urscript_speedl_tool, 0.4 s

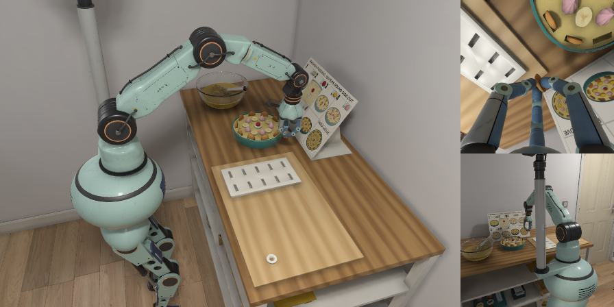R 227 798 1100, -1 100 0, 82 1 57, 7, tips 0 -10 146, 12 7 147, -9 5 146. Base. Camera 921, 0 63 77, 100 0 0

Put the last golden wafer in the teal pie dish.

speedl(in_tool([0.130, 0.099, -0.007, 0.01, 0.01, -1.49]), a=5)
rq_move(255)
set_thumb([0.000, 0.000, 0.000])
set_index([0.000, 0.000, 0.000])
set_middle([0.000, 0.000, 0.000])
set_base([0.000, 0.000, 0.000])
